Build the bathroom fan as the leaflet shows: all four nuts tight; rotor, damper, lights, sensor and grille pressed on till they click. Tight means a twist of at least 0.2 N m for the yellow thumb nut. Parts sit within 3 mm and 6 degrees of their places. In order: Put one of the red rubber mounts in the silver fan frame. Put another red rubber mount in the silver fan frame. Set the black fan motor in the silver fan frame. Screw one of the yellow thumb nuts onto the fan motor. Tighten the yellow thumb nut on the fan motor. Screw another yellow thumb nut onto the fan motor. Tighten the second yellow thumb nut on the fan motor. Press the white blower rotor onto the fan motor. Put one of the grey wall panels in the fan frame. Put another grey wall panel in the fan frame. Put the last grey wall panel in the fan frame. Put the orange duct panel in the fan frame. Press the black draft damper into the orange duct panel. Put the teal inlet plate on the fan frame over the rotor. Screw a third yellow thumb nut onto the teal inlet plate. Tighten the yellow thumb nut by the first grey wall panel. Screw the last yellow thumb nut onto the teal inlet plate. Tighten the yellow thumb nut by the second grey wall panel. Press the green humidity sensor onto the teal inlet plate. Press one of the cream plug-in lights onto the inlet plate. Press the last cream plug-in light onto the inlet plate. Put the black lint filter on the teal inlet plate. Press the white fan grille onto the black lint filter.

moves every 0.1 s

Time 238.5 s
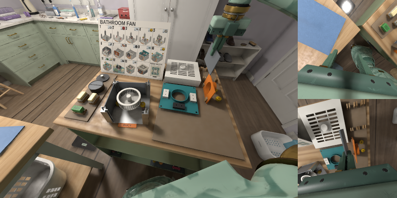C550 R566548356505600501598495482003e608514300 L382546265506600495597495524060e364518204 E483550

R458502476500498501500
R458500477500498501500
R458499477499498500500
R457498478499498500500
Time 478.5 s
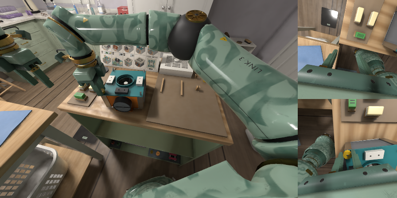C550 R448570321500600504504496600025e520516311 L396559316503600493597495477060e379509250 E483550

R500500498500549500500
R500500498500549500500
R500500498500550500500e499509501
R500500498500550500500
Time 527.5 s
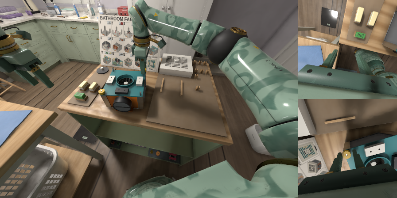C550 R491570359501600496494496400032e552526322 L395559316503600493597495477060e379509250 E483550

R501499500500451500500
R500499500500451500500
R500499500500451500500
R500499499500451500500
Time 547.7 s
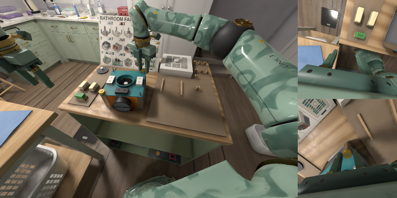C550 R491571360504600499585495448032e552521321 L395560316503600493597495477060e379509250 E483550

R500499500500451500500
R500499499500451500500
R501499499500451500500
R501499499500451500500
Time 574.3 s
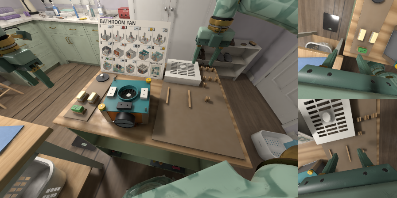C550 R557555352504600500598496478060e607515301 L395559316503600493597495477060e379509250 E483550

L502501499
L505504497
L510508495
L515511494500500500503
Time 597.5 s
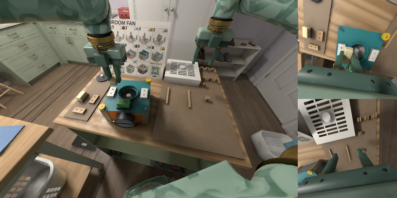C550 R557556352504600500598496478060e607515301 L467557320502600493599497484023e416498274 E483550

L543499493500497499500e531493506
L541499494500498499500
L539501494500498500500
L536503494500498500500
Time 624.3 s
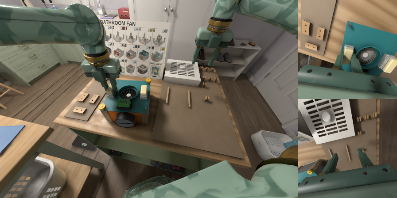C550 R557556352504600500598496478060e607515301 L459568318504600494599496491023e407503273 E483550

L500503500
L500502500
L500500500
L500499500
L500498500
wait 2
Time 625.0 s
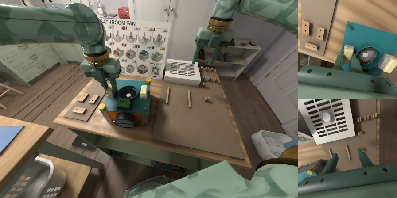C550 R557556352504600500598496478060e607515301 L459568318504600493599496491023e407503273 E483550

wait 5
L500499500500499500515
hold
L500500499
hold
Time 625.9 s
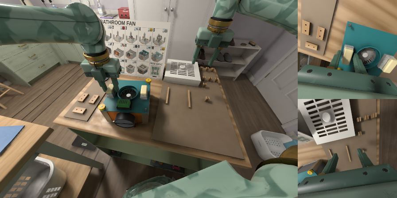C550 R557556352504600500598496478060e607515301 L459568318504600493600496491038e407503273 E483550

hold
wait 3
L500497500
L500493500
L500485500
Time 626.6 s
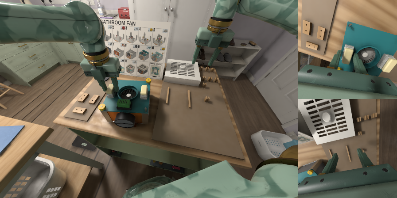C550 R557556352504600500598496478060e607515301 L459568318504600493600496492038e407502273 E483550

L498480502501500500500
L492479509503500500500
L484481518506499500500
L476489526508497500500
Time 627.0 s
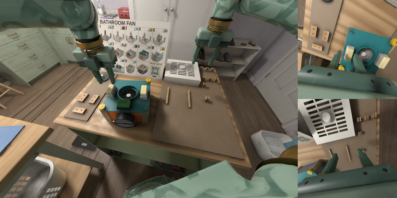C550 R557556352504600500598496478060e607515301 L455559322504600498600496492038e407499271 E483550

L472499532509497501504
L471504536510497501500
L471504537511497500500
L470506535511497500500
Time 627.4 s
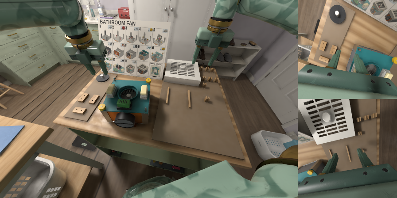C550 R557556352504600500598496478060e607515301 L444560336503599511600497496042e403504271 E483550

L470510535511497500500
L474515534510497500500
L479519534509497500503e501517507
L482523534509497501500
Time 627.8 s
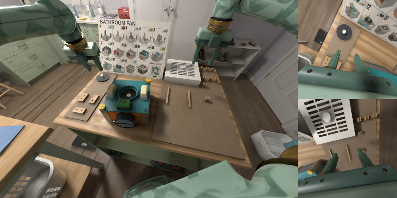C550 R557555352504600500598496478060e607515301 L433566351503597524600497500045e402511273 E483550

L483525533509497501495
L487526530508498500500
L490527526506499500500
L494526520
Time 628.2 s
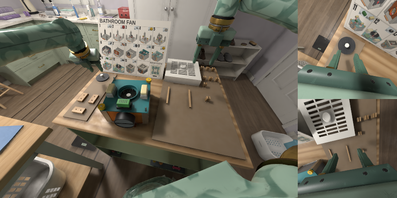C550 R557554351504600500598496478060e607514301 L427577363502594533600497503040e406520277 E483550

L497522513502500500500
L500515507
L500509504
hold
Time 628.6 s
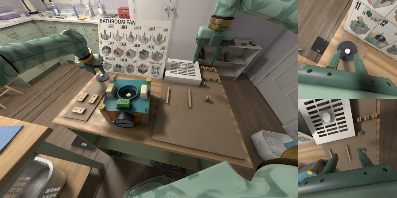C550 R557554351504600500598496478060e607514301 L426584367502594535600497503040e409526280 E483550

hold
hold
hold
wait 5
L501503501500500500503
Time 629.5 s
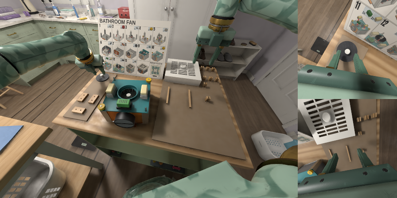C550 R557555351504600500598496478060e607514301 L426584367502594535600497502040e409526280 E483550

L501506503500500500492
L500511505
L499513506
L500512506
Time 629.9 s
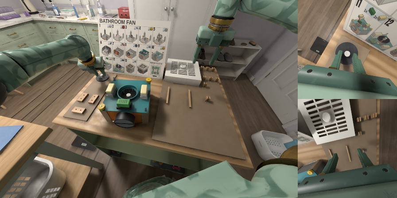C550 R557555351504600500598496478060e607514301 L426588369502594535600497503032e412529281 E483550

L500508504
L500504502
L500500500501500500503
hold
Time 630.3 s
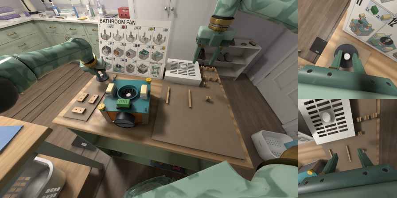C550 R557555351504600500598496478060e607514301 L426591371502594535600497502032e414531282 E483550

L500499500500500500495
L500499500
hold
hold
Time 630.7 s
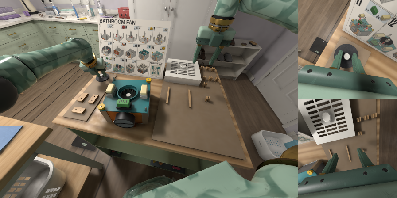C550 R557555351504600500598496478060e607514301 L426591371502594535600497502030e414531282 E483550

hold
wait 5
L500500499500500500494
hold
L500499499500500500494
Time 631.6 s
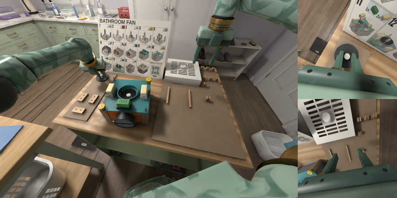C550 R557555351504600500598496478060e607514301 L426591371502594535600497502024e414531282 E483550

hold
L500499500500500500494
hold
hold
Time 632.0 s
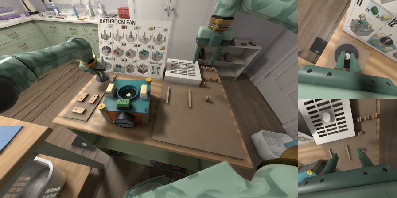C550 R557555351504600500598496478060e607514301 L426591371502594535600497502017e414531282 E483550

hold
L500500499500500500494
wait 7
L500496499
L500492499
L500484500
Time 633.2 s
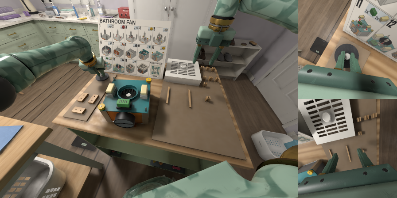C550 R557555351504600500598496478060e607514301 L426589371502594535600497502017e413531282 E483550

L501477499
L503470496e498480497
L505466492
L509461487500502500500
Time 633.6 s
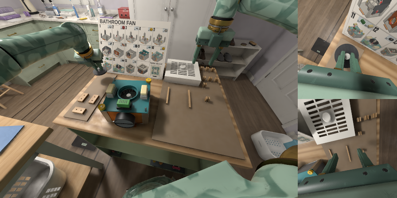C550 R557555352504600500598496478060e607515301 L427579370502594535600497502017e412524281 E483550

L512462482500503500500
L514462479500503500500
L515463477499503500500
L517465474499503500500
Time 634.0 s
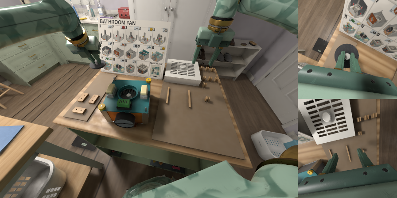C550 R557555352504600500598496478060e607515301 L433561360503593535600498498017e406514276 E483550

L520470473500503500500e491474486
L526480470500504500500
L531489467499504500500
L533496466499504500500
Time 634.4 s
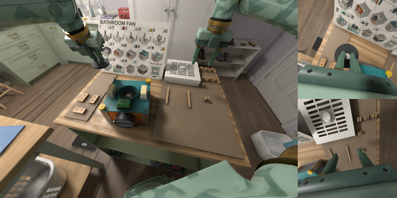C550 R557556352504600500598496478060e607515301 L444555348504593535600498493017e402505271 E483550

L533498466499504499500
L532499466499504499500
L532498465499504500500
L533499466500504500500
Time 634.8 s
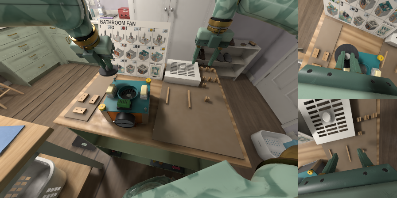C550 R557556352504600500598496478060e607515301 L457554334506594535599498487017e402500268 E483550

L534499467500504500500
L534499467499505499500
L532500468499504499500e512486497
L527511474500503500500
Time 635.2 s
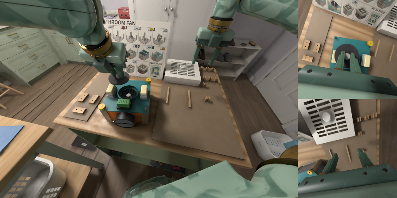C550 R557555352504600500598496478060e607515301 L469553322509593535598498482017e405493266 E483550

L520523482
L512526491
L505524496
L502517499
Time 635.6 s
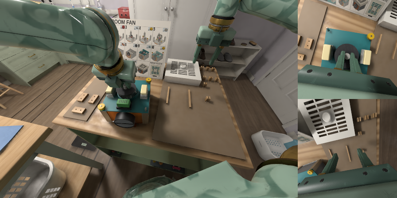C550 R557554351504600500598496478060e607514301 L475563317509594534598498481017e409494269 E483550

L501511500
hold
hold
hold
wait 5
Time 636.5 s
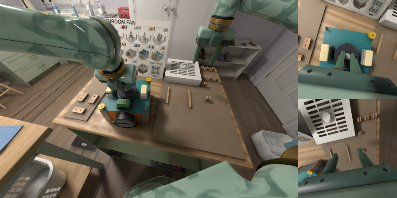C550 R557555351504600500598496478060e607514301 L475565317509594534598498481017e409496270 E483550

L501500500
L502501501
hold
L501501500
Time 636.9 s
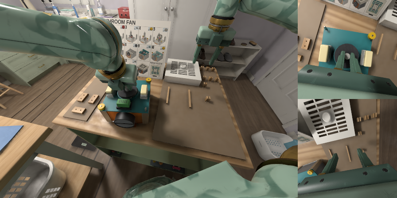C550 R557555351504600500598496478060e607514301 L476566317509594534598498481017e409496270 E483550

hold
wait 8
L500500499
L500501498
L500502499
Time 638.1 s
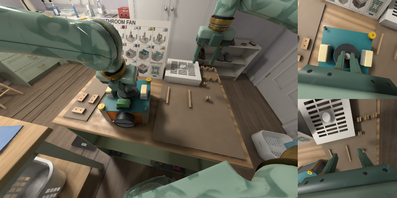C550 R557555351504600500598496478060e607514301 L476566317509594534598498481017e409496270 E483550

L500502499
L499502500
hold
L500500499
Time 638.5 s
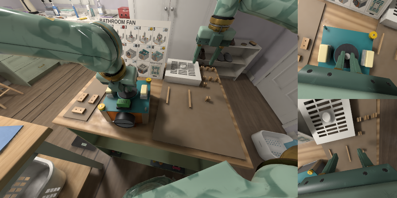C550 R557555351504600500598496478060e607514301 L475567317509594534598498481017e409497271 E483550

hold
hold
L500501500
L500503500
L500504500
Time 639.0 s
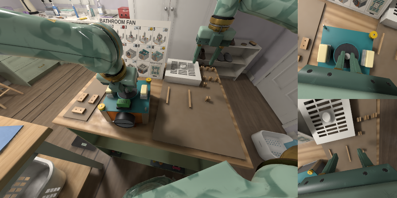C550 R557555351504600500598496478060e607514301 L476568317509593534598498481017e409497271 E483550

L500504499
L500503499
L500503500
L500502500
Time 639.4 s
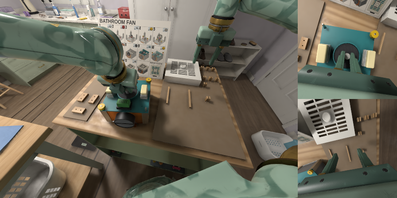C550 R557554351504600500598496478060e607514301 L476569317509593534598498481017e409498271 E483550

hold
hold
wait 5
L500501500500500500515
L500500500
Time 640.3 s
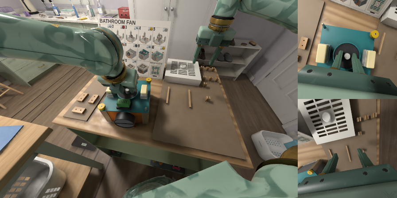C550 R557555351504600500598496478060e607514301 L476570317509594534598498481032e409498271 E483550

hold
hold
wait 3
L500496499
L500492499
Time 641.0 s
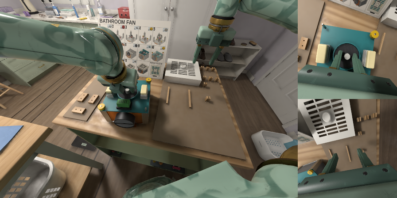C550 R557554351504600500598496478060e607514301 L476569317509593534598498481032e409498271 E483550

L500485499
L499478499
L497470499
L495466498500501500507
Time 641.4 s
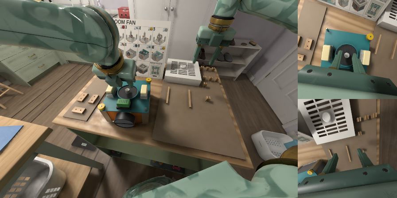C550 R557555351504600500598496478060e607514301 L475560317509593534598498481032e409494268 E483550

L490471496500506500500
L485480494501511499509
L481488493502514499500
L478494492502516499508
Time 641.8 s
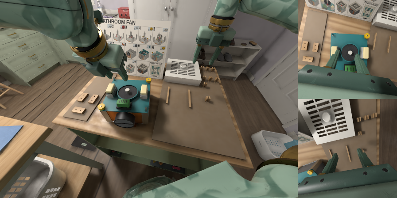C550 R557555351504600500598496478060e607514301 L469551315515593534594497467048e400494262 E483550

R499500503 L476497492502517499500
R498501507 L475499492502517498508
R497503513 L474500491501516498500
R496505518 L474500491501516499509
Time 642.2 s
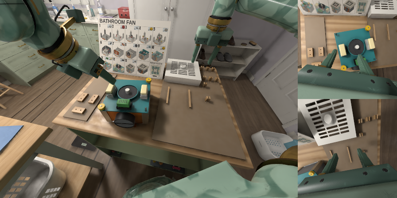C550 R556555354504600500598496478060e605514302 L457550312525591532584496445064e385503255 E483550

R496506522 L475499491502517499500
R496507525 L475499491502517499508
R494507526 L474499490502517499500
R493507525501500500503 L475500491502516499509
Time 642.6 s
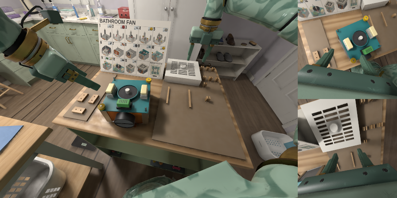C550 R554558365504600500598496478060e598514308 L446550309534590527567497426081e375512246 E483550

R494507525 L477502491501517499500
R494508526500500500495 L478506491501516499504
R494511525 L475515489501513499500
R494514523 L473524487501510499504
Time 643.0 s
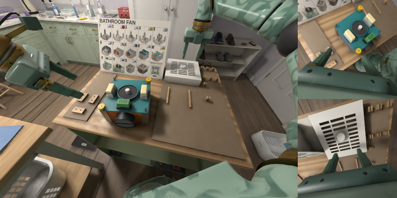C550 R551562375504600499598496478058e588516313 L435553306541589521549498413094e370520238 E483550

R496518520 L475530486501509499500
R496520517 L479531488501507499500
R498522513 L483527490500505500500e494512483
R499521510 L487520492500504500500
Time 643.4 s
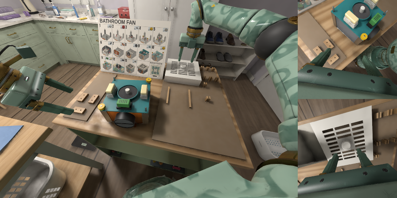C550 R550571383504600499598496478058e580520317 L425566301544588517539498408098e366528229 E483550

R500516507 L491512494500503500500
R500509504 L495508496500502500505
R500503501501500500500 L498503498
L500500499500500500497
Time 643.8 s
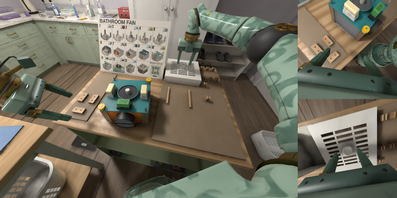C550 R549576385504600500598496478058e578523318 L423570300545588516536498407103e365530226 E483550

L500499499
hold
hold
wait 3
R501500500
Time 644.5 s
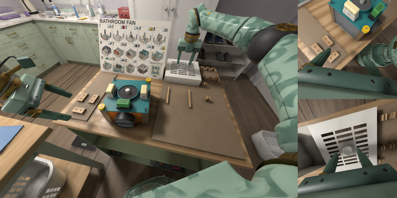C550 R549576385504600500598496478058e579523318 L423570300545588516536498407100e365530226 E483550

hold
R500500500
hold
hold
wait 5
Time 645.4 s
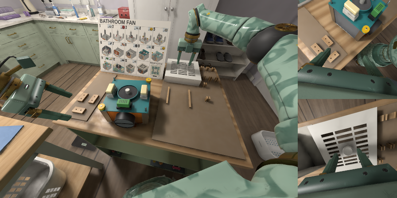C550 R550576385504600500598496478058e579523318 L423570300545588516536498407100e365530226 E483550

R501502499500500500497
R501505499500500500491
R502510500
R502513500500500500497
